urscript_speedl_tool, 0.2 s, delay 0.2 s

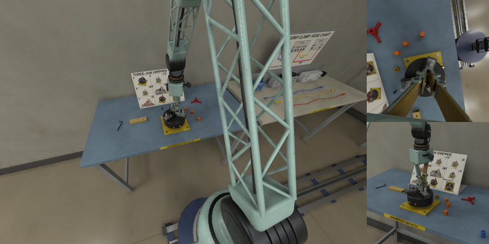R -40 597 647, 0 100 -1, -6 0 -100, 11. Camera 745, 0 74 67, 100 0 0

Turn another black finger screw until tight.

speedl(in_tool([0.004, -0.013, 0.000, 0.00, -0.01, 1.52]), a=5)
rq_move(255)
